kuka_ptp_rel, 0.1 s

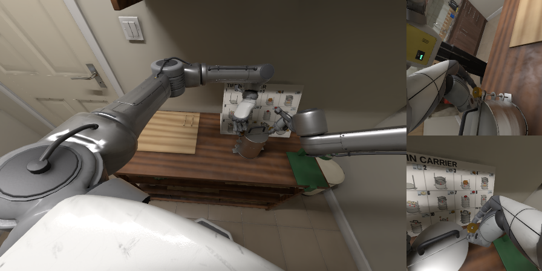R joints 95 50 -119 118 28 -51 145, 656 -84 175, 9 33 -94, 96 -27 0, 14, tips 15 30 134, 17 72 135, 7 48 68, -11 46 61. L joints 78 32 -70 79 123 -102 -137, 578 46 176, -9 -33 -94, 96 -27 0, 15, tips 15 -29 134, 17 -72 135, 7 -49 67, -12 -47 60. Torso joints 728. Base. Head 25 51. Camera 126 32 660, 57 27 -78, 43 -90 0

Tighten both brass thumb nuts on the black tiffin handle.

R: PTP_REL {A1 -0.14, A2 0.51, A3 -0.10, A4 -0.39, A5 -0.76, A6 2.02, A7 -1.63}
R: GRIP(18.9)
R: SET_thumb({thumb_x -0.5, thumb_y -2.8, thumb_z 0.0})
R: SET_index({index_x 0.0, index_y 2.6, index_z 0.0})
R: SET_middle({middle_x 0.0, middle_y -0.5, middle_z 2.0})
R: SET_ring({ring_x 0.0, ring_y 0.0, ring_z 1.6})
L: PTP_REL {A1 -0.26, A2 0.53, A3 0.22, A4 0.60, A5 0.27, A6 1.09, A7 1.58}
L: GRIP(18.9)
L: SET_thumb({thumb_x -0.5, thumb_y 2.3, thumb_z 0.0})
L: SET_index({index_x 0.0, index_y -2.3, index_z 0.0})
L: SET_middle({middle_x 0.0, middle_y 0.5, middle_z 2.0})
L: SET_ring({ring_x 0.0, ring_y 1.0, ring_z 1.5})
